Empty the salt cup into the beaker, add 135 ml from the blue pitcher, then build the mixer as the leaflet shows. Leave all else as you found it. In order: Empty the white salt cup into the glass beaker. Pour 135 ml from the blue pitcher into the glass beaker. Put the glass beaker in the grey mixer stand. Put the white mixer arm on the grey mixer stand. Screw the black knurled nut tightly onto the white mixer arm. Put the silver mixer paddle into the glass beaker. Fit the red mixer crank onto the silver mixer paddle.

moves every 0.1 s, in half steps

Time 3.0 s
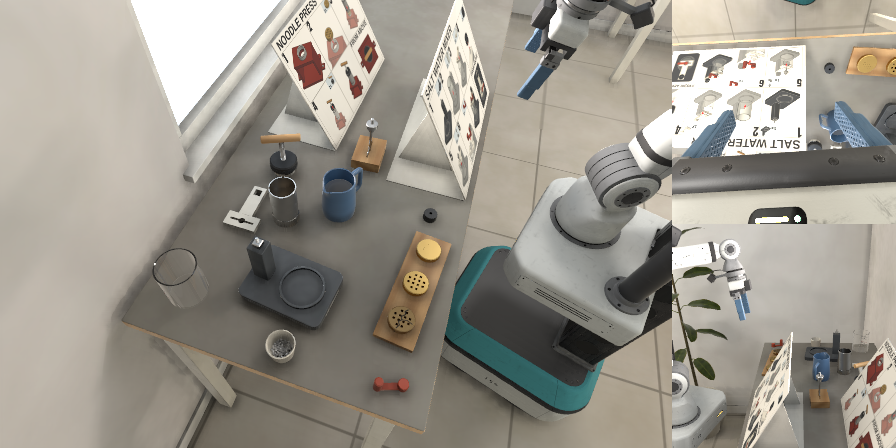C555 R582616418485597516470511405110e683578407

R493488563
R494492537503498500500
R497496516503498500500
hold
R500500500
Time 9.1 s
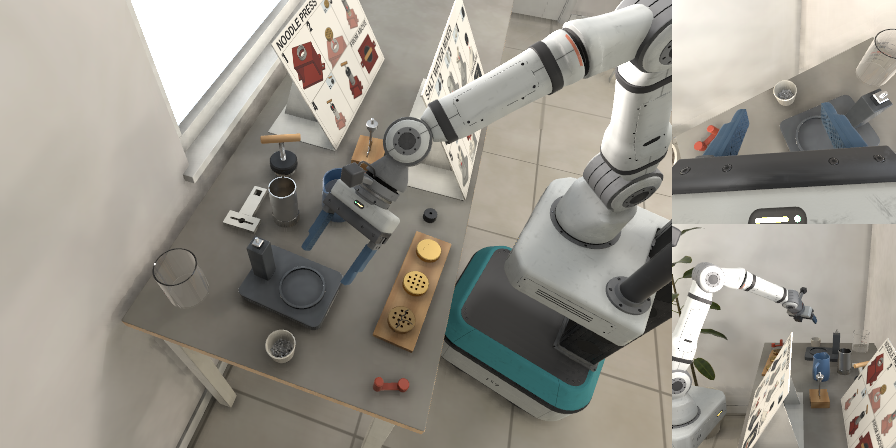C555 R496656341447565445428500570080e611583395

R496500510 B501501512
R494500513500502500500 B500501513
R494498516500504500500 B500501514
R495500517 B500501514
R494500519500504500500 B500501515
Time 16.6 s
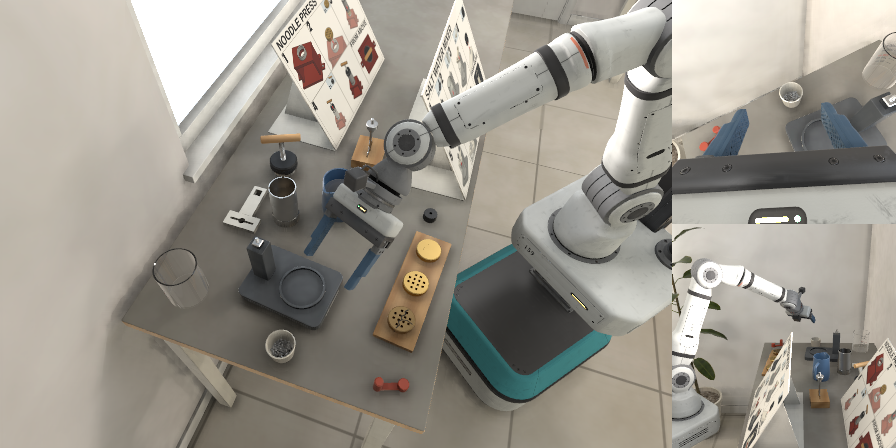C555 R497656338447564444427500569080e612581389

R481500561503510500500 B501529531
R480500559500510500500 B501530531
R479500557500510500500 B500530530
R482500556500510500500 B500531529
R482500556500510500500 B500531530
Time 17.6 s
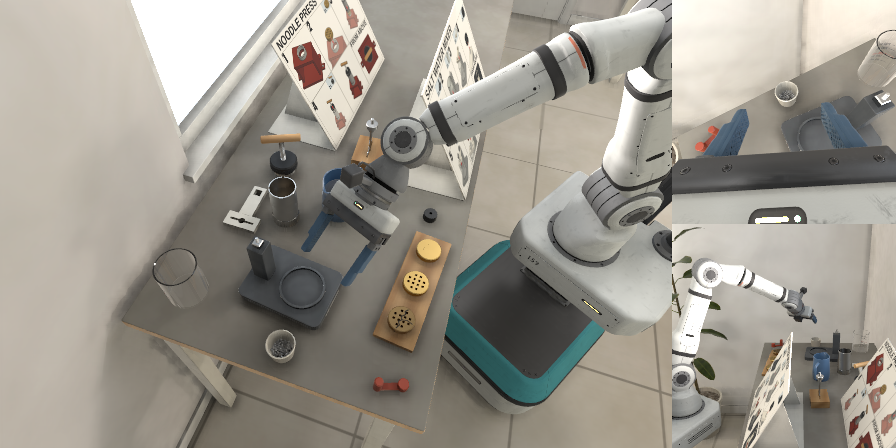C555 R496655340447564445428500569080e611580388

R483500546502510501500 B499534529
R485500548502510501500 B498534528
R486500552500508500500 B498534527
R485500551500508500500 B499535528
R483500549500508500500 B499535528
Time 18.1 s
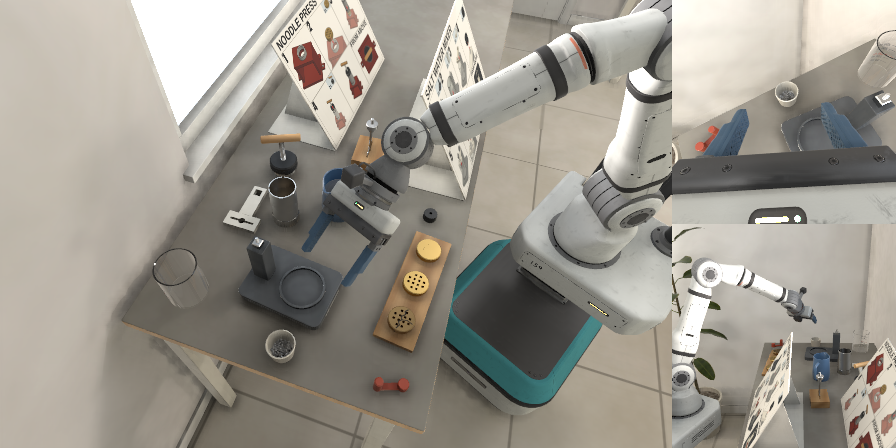C555 R496656339447564445428500569080e611580387

R485500548500510500500 B498535524
R482500556500510500500 B498536522
R485498553500510500500 B498536525
R484500542500508500500 B498536524
R486500546500508500500 B497537524
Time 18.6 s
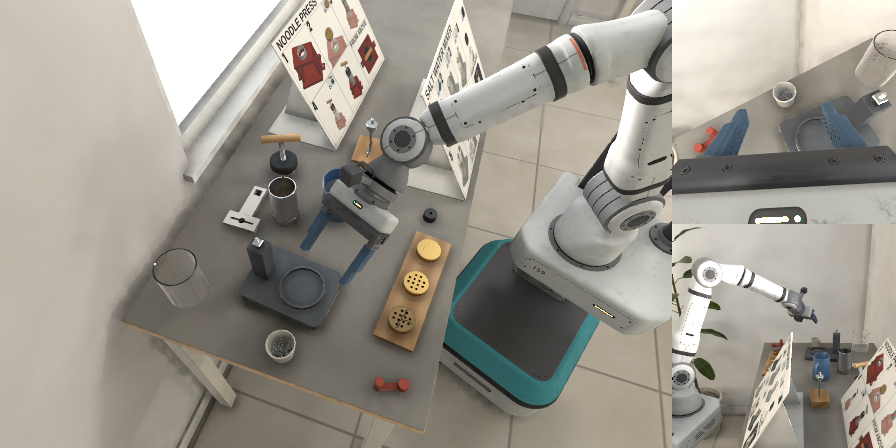C555 R495655341446564445429500570080e611580386

R487500542500508500500 B497537523
R488500540500508500500 B497537525
R490500536500506500500 B497537524
R488502540501506498500 B497538522
R486500543500508500500 B497538521
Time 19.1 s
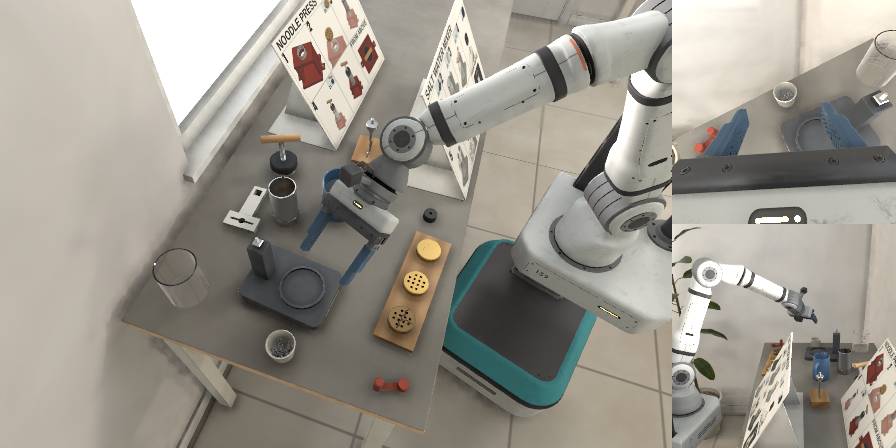C555 R495655341447564445429500570080e611580386

R486500541502508501500 B497538521
R488500538500506500500 B496539521
R490500536500506500500 B496539520
R491500537500506500500 B497539521
R492500530500506500500 B497539520
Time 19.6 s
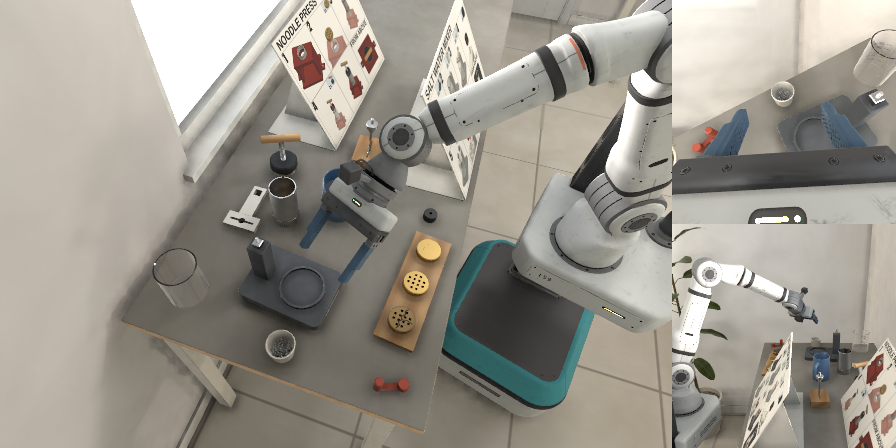C555 R495655341446564445429500570080e611580385

R489500533500506500500 B497540517
R488500538500506500500 B496540515
R488500535500506500500 B496540515
R491500535500506500500 B496540517
R492500525 B496540515
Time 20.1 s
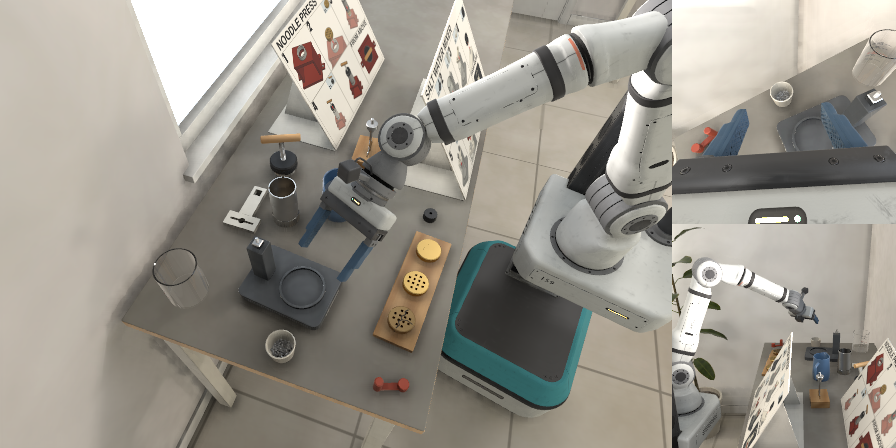C555 R495655342446564446429500571080e611580385

R492500527500506500500 B495540514
R492500527500506500500 B496541514
R494500524 B496541515
R493500520500504500500 B496541512
R493500526500504500500 B495541512
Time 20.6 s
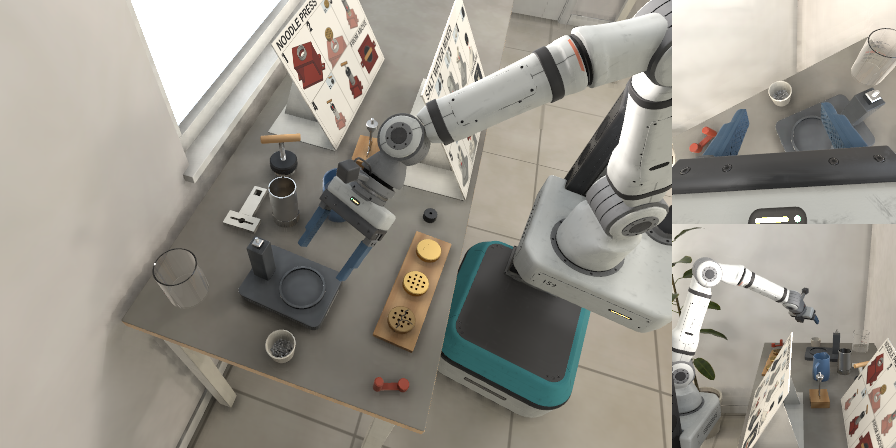C555 R494656343446564446430500571080e611580385

R494500522500504500500 B495541512
R494500519500504500500 B495541513
R495500514 B496541511
R497498516500502500500 B496541511
R494500516500504500500 B495542508
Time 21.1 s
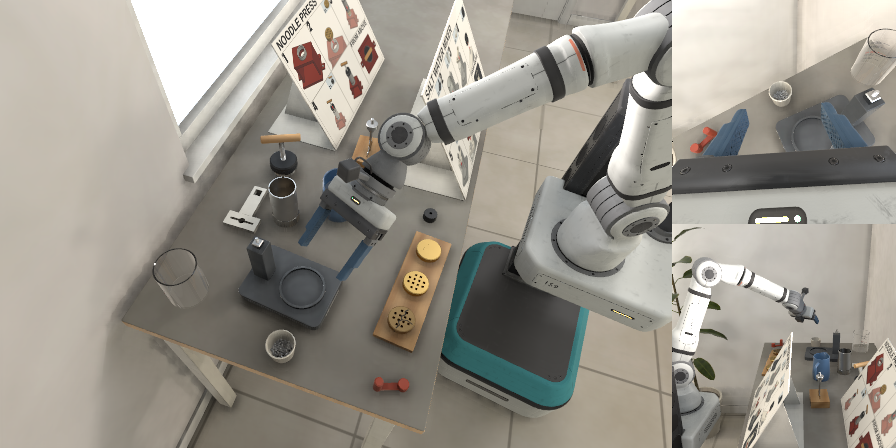C555 R494655343446564446430500571080e611580384

R494500519 B495542507
R495500517500502500500 B495542508
R496500510 B495542507
R496500510500502500500 B495542507
R499498507
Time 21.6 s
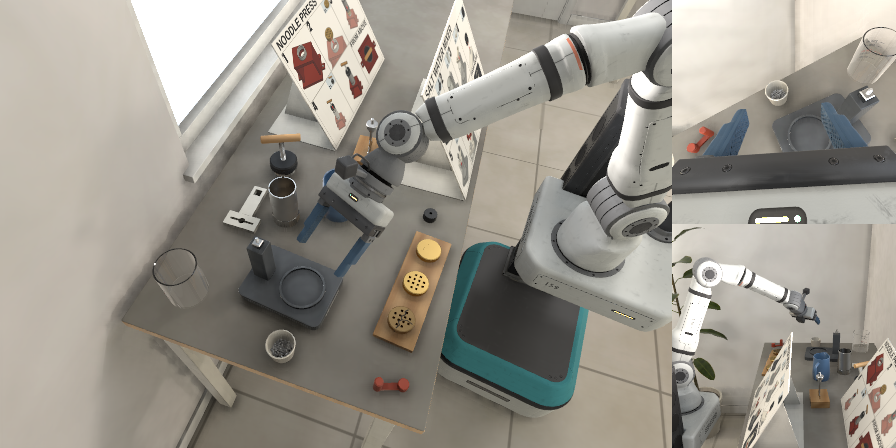C555 R493656345445564446430500572080e611581385

R500500506500502500500 B495542505
R499500507
R501500498
R511498472500496500500
R512500468500494500500 B496542504
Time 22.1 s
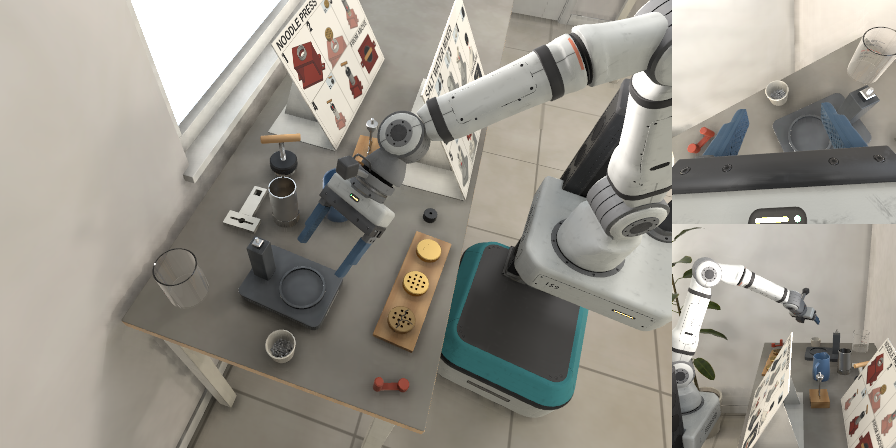C555 R494655343445564446430500571080e611580384

R506500487 B497542504
R502500507 B499542500
R501500520500502500500 B500543496
R500500527502504501500 B501542489
R495500539500504500500 B502542487
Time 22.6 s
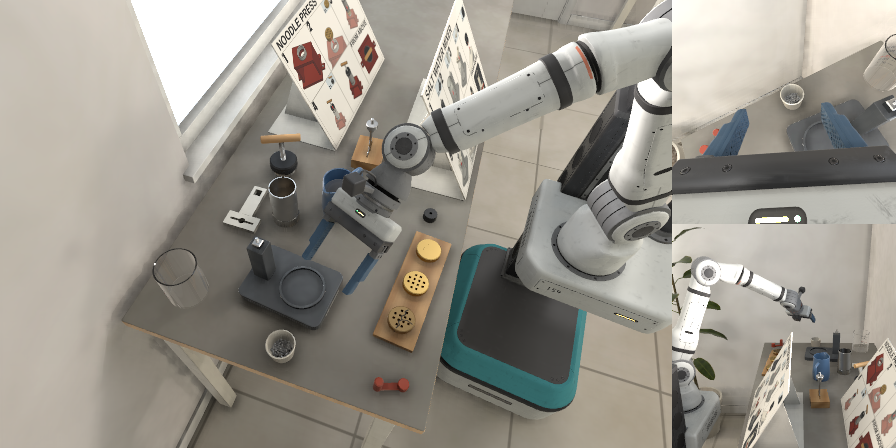C555 R496656338447564445428500569080e612580381

R499498534 B503542487
R502500528501502498500 B504542485
R505500528 B505542483
R506500529500502500500 B506542482
R507502528 B507542482
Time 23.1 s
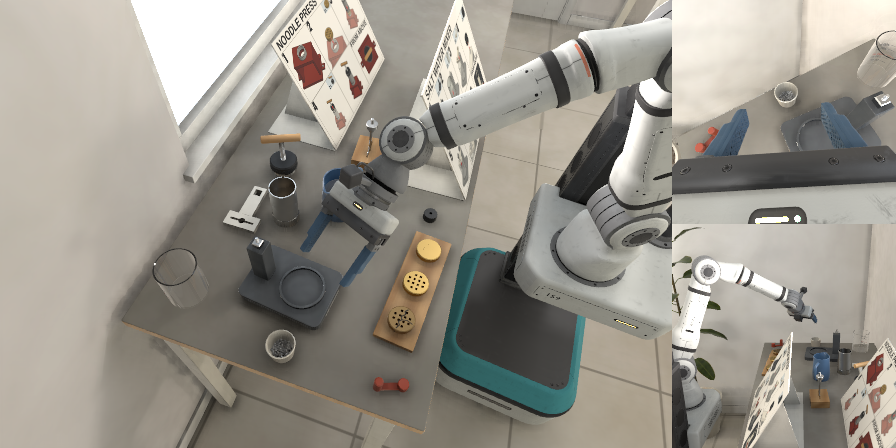C555 R495655340447564445428500570080e611579379

R510500528 B509542482
R512498526 B510541482
R512500526 B510541482
R512500526 B511541482
R512500529 B512541482
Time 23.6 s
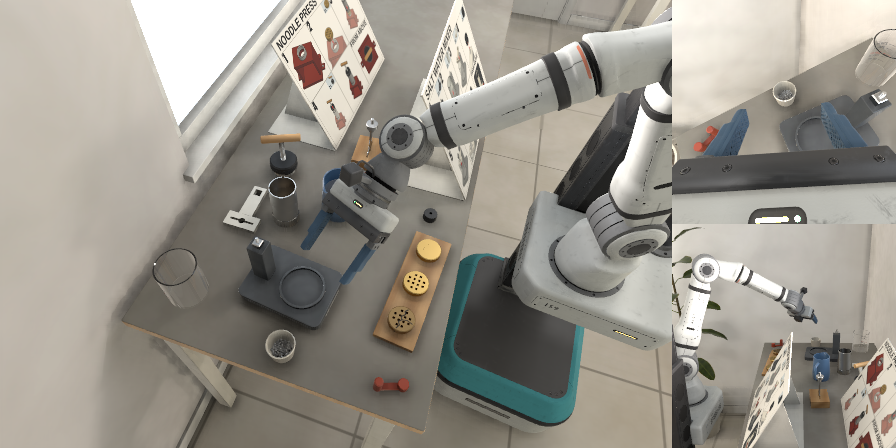C555 R495655341446564445429500570080e611578375

R512500529 B512541482
R513500530 B512540482
R515500532 B513540482
R515500532 B514540482
R515500532 B514540482
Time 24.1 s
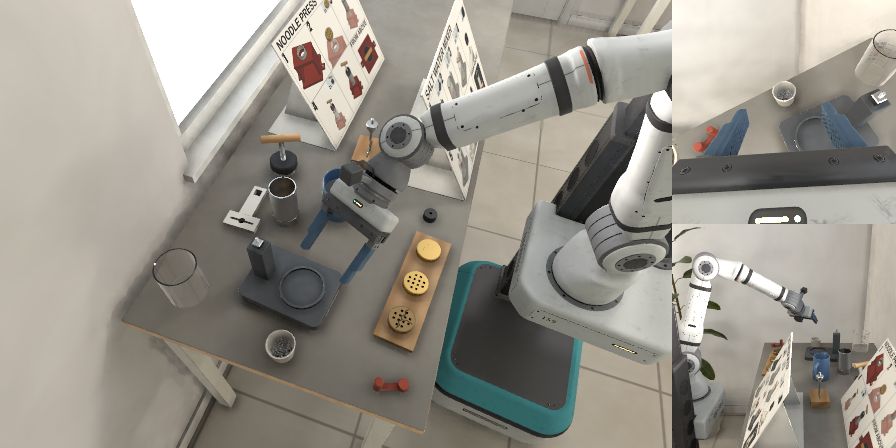C555 R495655341446564445429500570080e611577369

R515500532 B514539482
R515500532 B514539482
R515500532 B514539482
R513500533 B514539482
R513500533 B514538482
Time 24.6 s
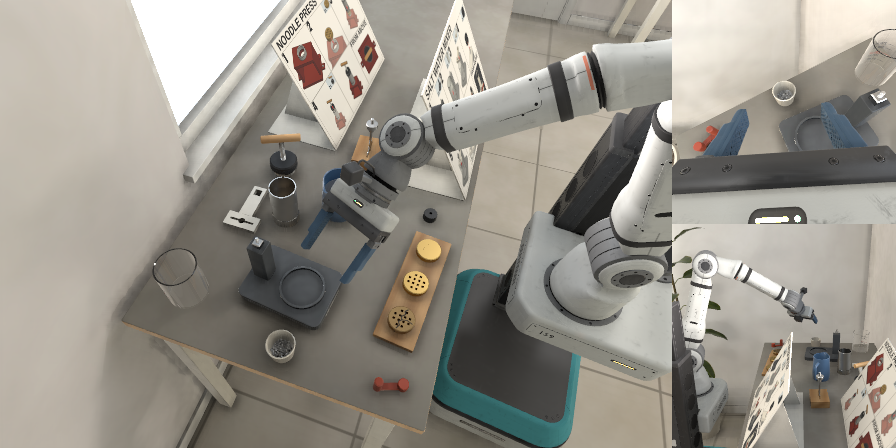C555 R495655341446564445429500570080e610577362

R515500532 B514538482
R515500532 B514538482
R515500532 B514538482
R513500530 B513538482
R513500530 B512537482
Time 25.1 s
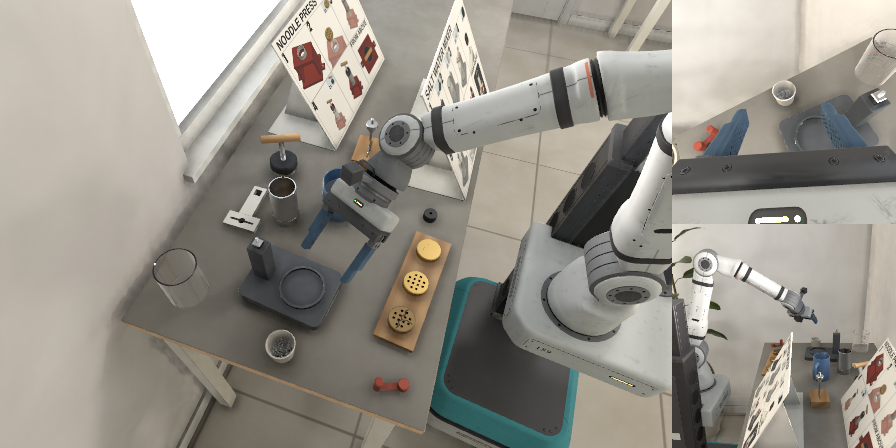C555 R496656342446564445429500570080e609576356

R512500529 B512537482
R513500528 B512537482
R512500526 B511537482
R512500526 B511537482
R510500525 B510536482
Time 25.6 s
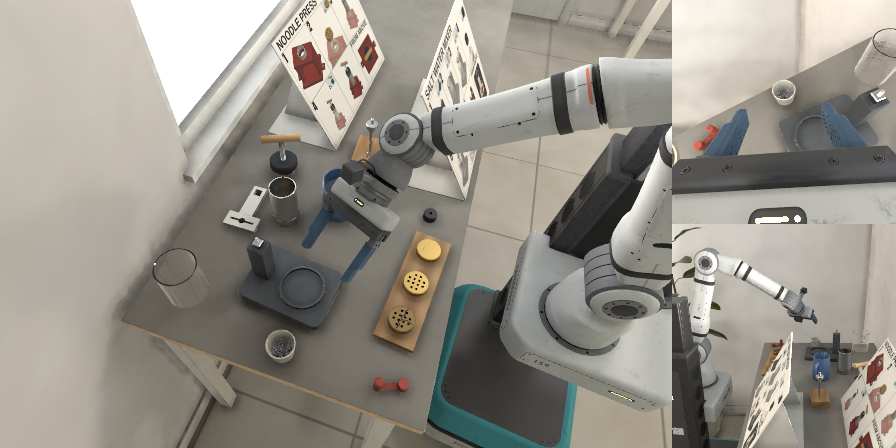C555 R496656342446564445429500570080e607576350

R508500521 B509536482
R508498521 B508536482
R510500519 B507536482
R508500518 B507536482
R507500517 B506536482
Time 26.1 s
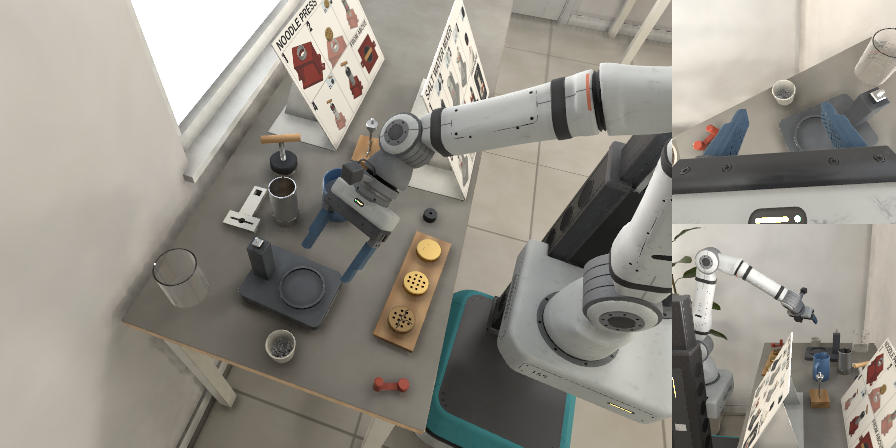C555 R496655342446564445429500570080e606576346

R505500512 B504536482
R507500514 B503535482
R504500511 B503535482
R502500507 B502535482
R503500505 B500535482
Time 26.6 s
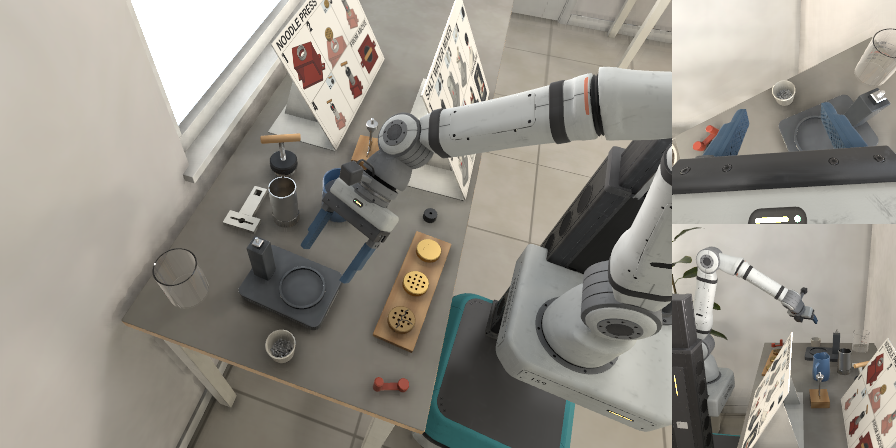C555 R495656342446564445429500570080e604576343

hold
R500500500 B498535486
R496500489
R499500480500498500500 B497535490
R499500483
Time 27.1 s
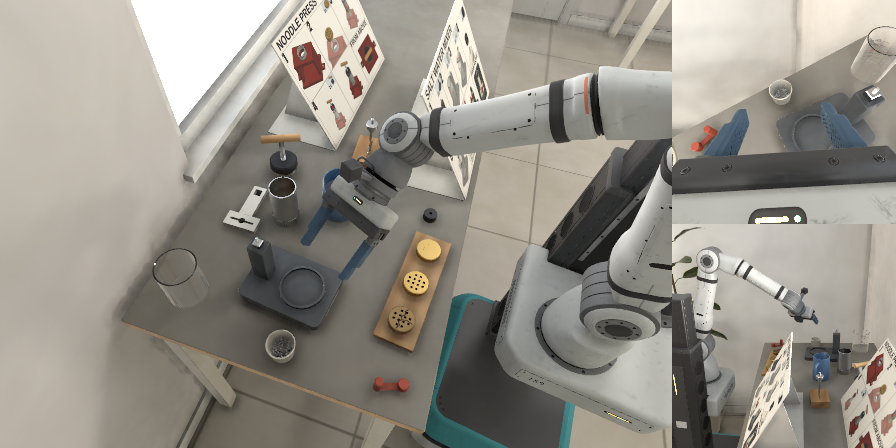C555 R495656343445564446430500571080e604576343

R498500487500498500500 B497535493
R499500486500498500500 B497535493
R501500490500498500500 B497535491
R501498496500498500500 B497535490
R501500496 B497535490
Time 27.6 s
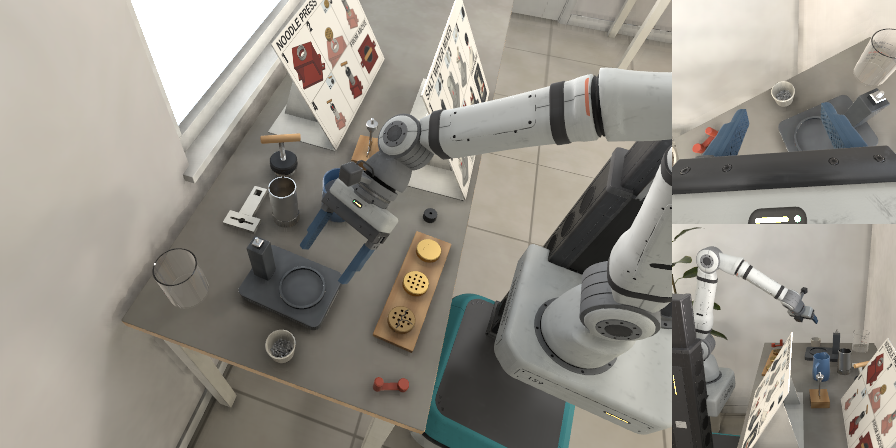C555 R495655342446564446429500571080e604576343

R499500492500498500500 B497536488
R499500492 B497536487
R501500493500498500500 B497536486
R504500493 B497536485
R502500491500498500500 B497536483
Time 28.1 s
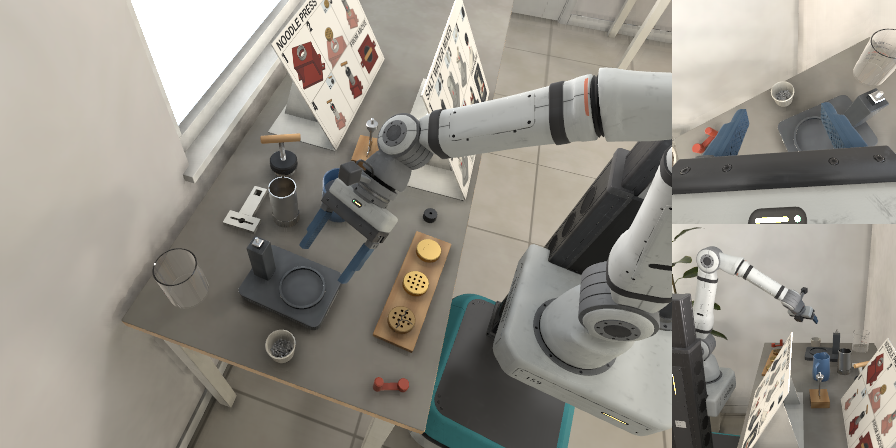C555 R495655342446564446430500571080e604575342

R501500490500498500500 B497536482
R501500490500496500500 B496536481
R501500487 B496536479
R502500486500496500500 B496536481
R503500479500496500500 B497536480
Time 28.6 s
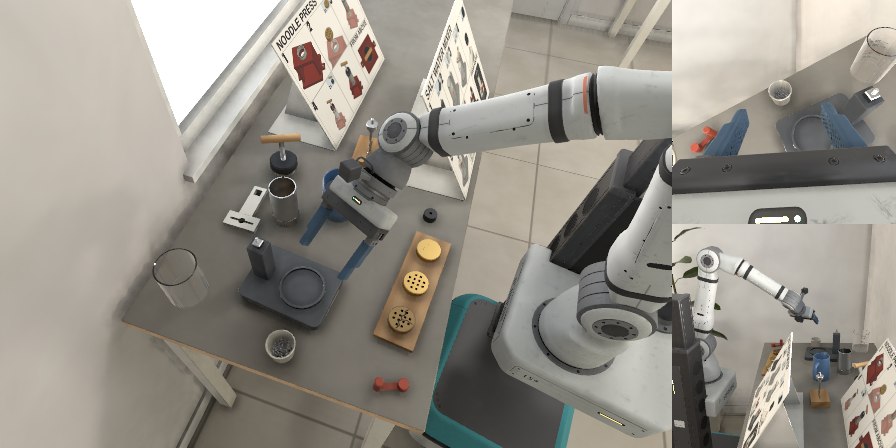C555 R495655343445564447430500571080e604575343

R502500480500496500500 B497536479
R502500483500496500500 B497536475
R501500487500496500500 B497536474
R500500484500496500500 B497536473
R502500480500496500500 B496536472
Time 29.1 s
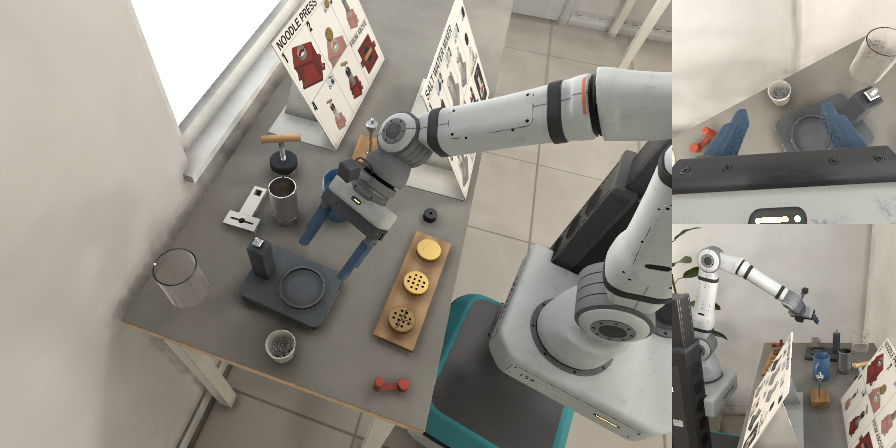C555 R494656343445565447430500572080e603575342

R503500479500494500500 B497536472
R503500476500494500500 B497536473
R502500470500494500500 B497536471
R503500473500494500500 B498536469
R503500476500494500500 B498536469
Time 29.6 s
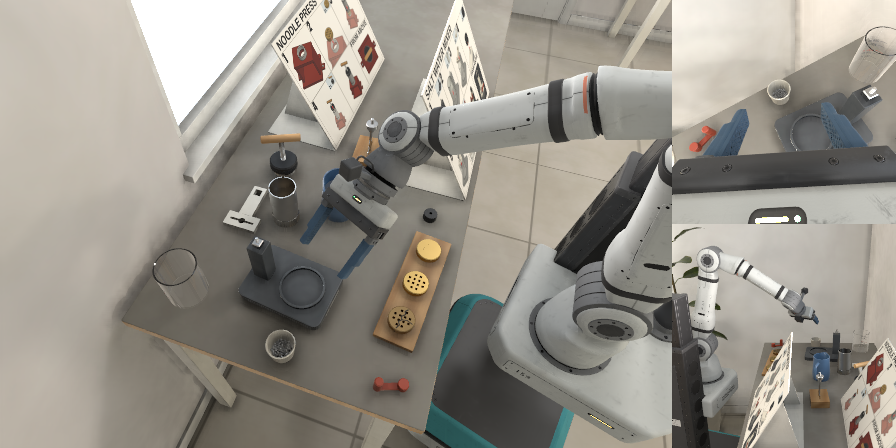C555 R495655343445564447430500572080e603575342

R501502474500494500500 B498536465
R504498477499494502500 B498536465
R501498472500494500500 B498536465
R501500469500494500500 B497536465
R504498469500492500500 B498536465
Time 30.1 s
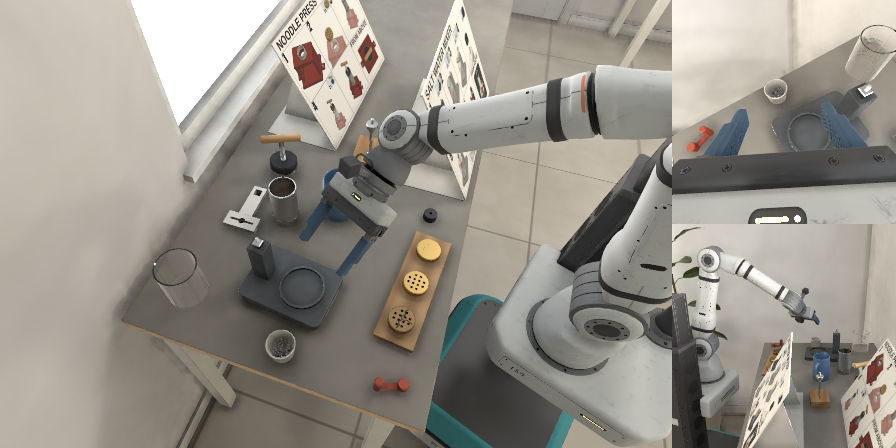C555 R495655346444564448432499573080e603575342

R504500466500492500500 B498535467
R502502462500492500500 B499536463
R505500467500492500500 B499535464
R502500467500492500500 B499535461
R502500467500492500500 B499535460
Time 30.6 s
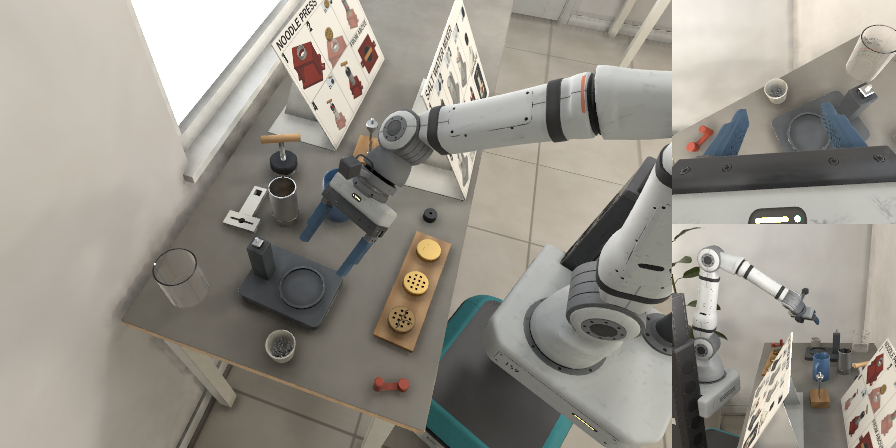C555 R494656345444565448431499573080e603575342

R504498466500492500500 B499535462
R501502463498492499500 B499535460
R503500463498492499500 B499535459
R503500463500490500500 B499534460
R503500460500490500500 B499534460
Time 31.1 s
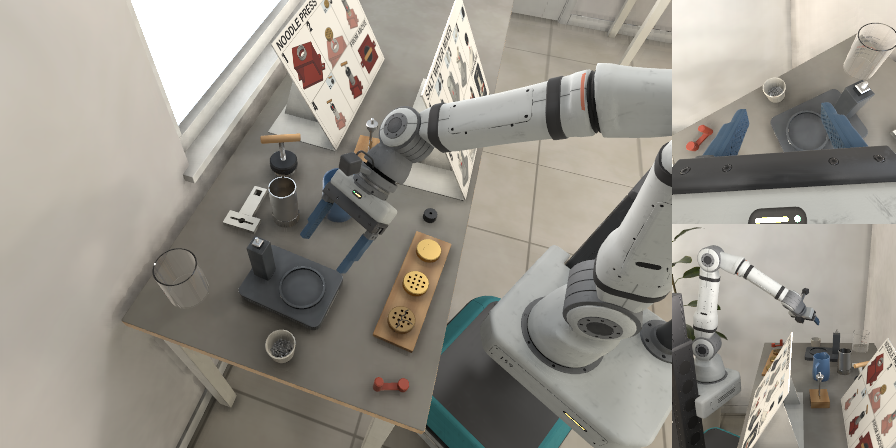C555 R495656347444565448432500573080e603574342

R503500460500490500500 B500534460
R503498457500490500500 B500534460
R502500459500492500500 B501534455
R505500464499492502500 B501534455
R503500463499492502500 B501534456
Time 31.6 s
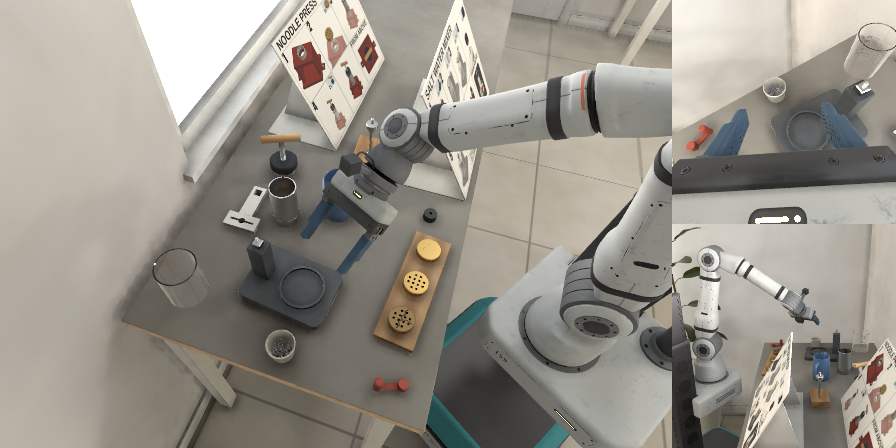C555 R495656346444564448432500573080e603574342

R503500460500490500500 B501534455
R504500459500490500500 B501534453
R503500460500490500500 B501534454
R503500457500490500500 B501533453
R503500457500490500500 B501533454
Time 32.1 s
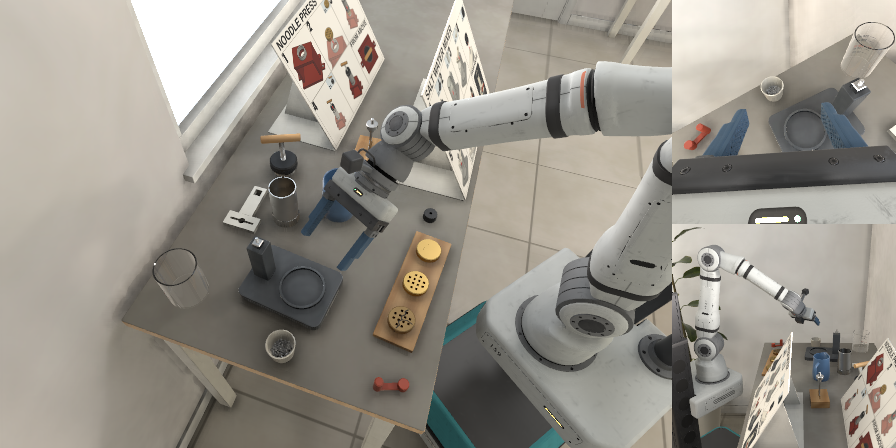C555 R495656348443564449432499574080e603574342

R504500453500490500500 B501533455
R503500454498490499500 B502533455
R503498454500488500500 B502533456
R503498452500488500500 B502533454
R503500454500490500500 B502533453
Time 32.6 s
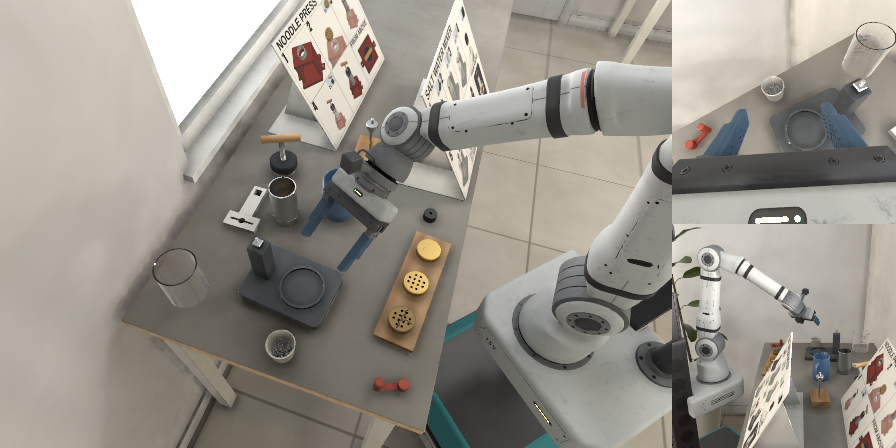C555 R495655347444565449432500574080e603574342

R504500456500490500500 B502532454
R503502457500490500500 B503532452
R504500459499490502500 B503532453
R503500457498490499500 B503532450
R504498459498490499500 B503532451
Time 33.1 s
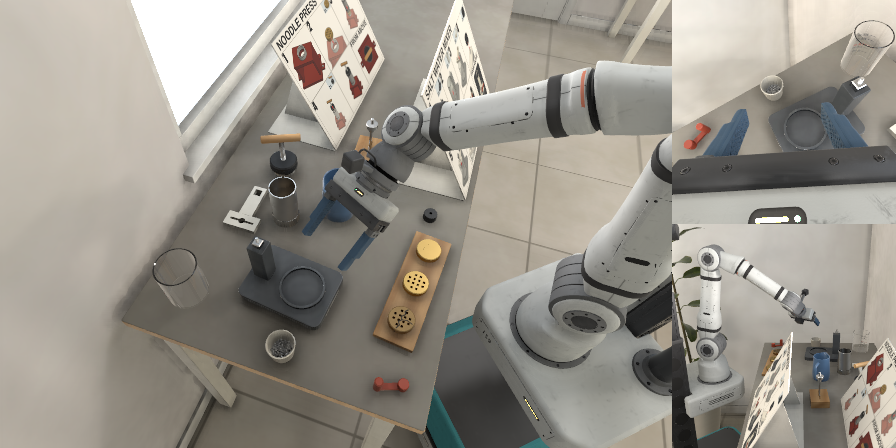C555 R496656348443565449433500574080e603574343

R503498454500488500500 B504531454
R501502453500488500500 B504531452
R503500454500490500500 B503531451
R504498456499490502500 B504530453
R501500453499490502500 B504530456
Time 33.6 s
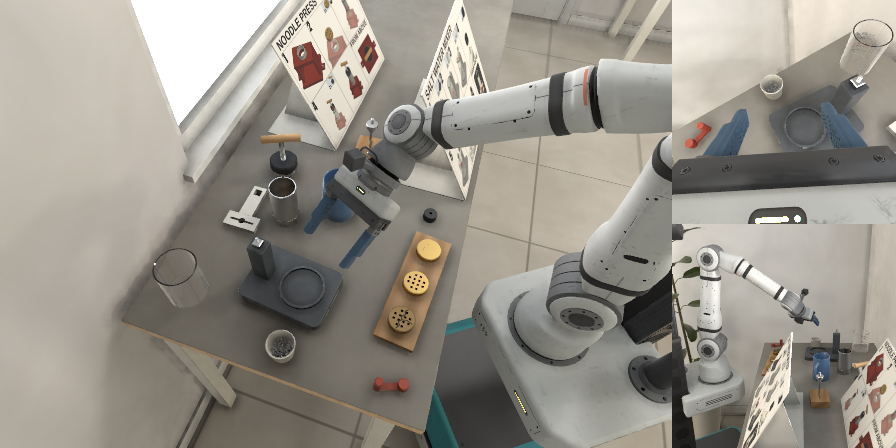C555 R496655348443564449433500574080e603574343

R501500450500488500500 B504530453
R506498454500490500500 B504530454
R504500456500490500500 B505530456
R503502454500488500500 B505530455
R503500457500490500500 B505530453
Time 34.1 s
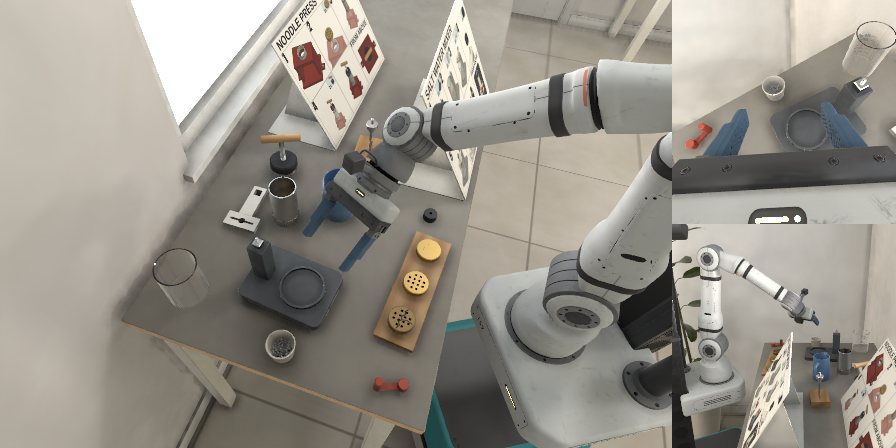C555 R496656347444565448432499574080e603573343

R503498460500490500500 B505529454
R503500457500490500500 B505529455
R501500456498490499500 B504529455
R503498454500490500500 B505529456
R503500454500490500500 B505529460
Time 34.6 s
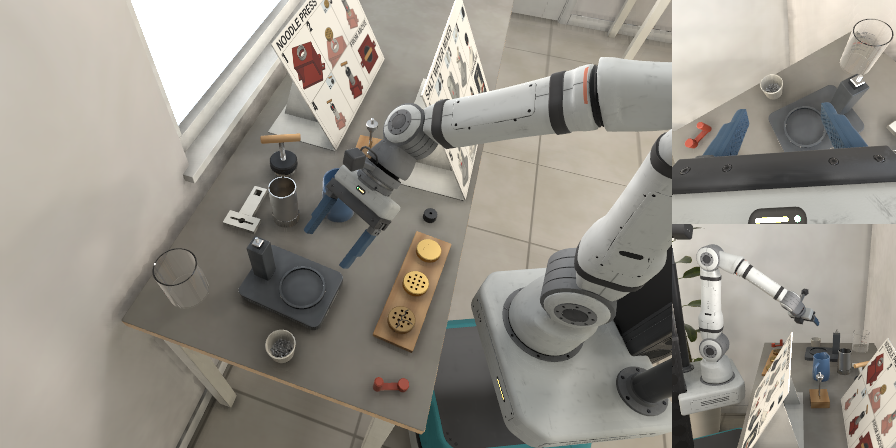C555 R496655348443565449433500574080e604573344

R504500453500488500500 B505529459
R503500457499490502500 B505529458
R503500460499490502500 B506528459
R502500459498490499500 B506528460
R502500459498490499500 B506528459
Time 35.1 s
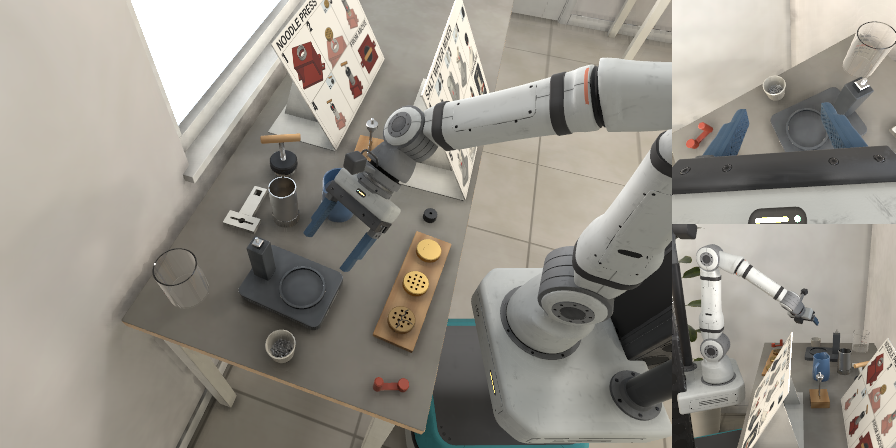C555 R496656347444564448432500574080e604573344

R505500461500492500500 B505528461
R505500461500492500500 B506528461
R502500462500490500500 B506528462
R502500462500490500500 B506528461
R503500463500492500500 B506527463
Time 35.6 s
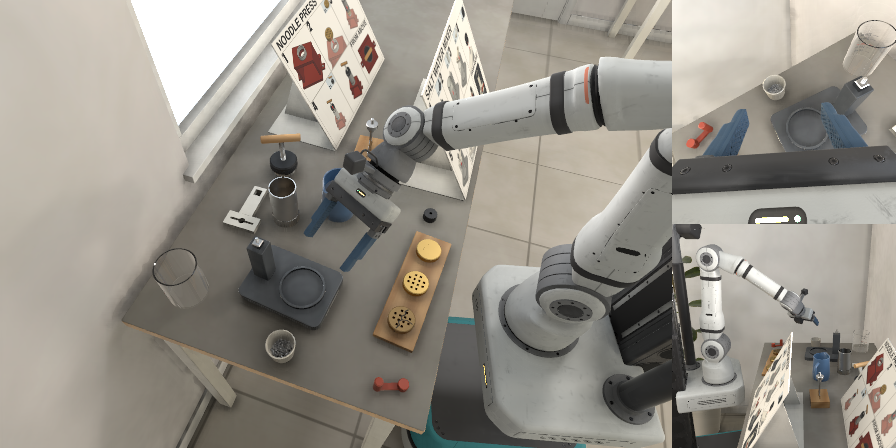C555 R496656348444565449432500574080e604573345

R503498463500492500500 B506527466
R502500462500490500500 B506527466
R502500464499490502500 B506527466
R502500464499492502500 B507527467
R502500467500492500500 B507527467
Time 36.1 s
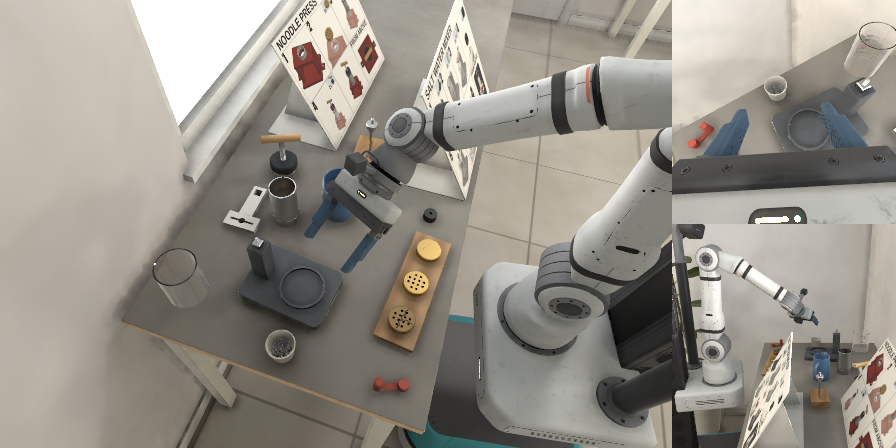C555 R496656347444564448432500573080e605573345

R504498469500492500500 B506527467
R502500470500494500500 B506527466
R501500472500494500500 B506527470
R502500467500492500500 B507526473
R502500467500492500500 B506526472
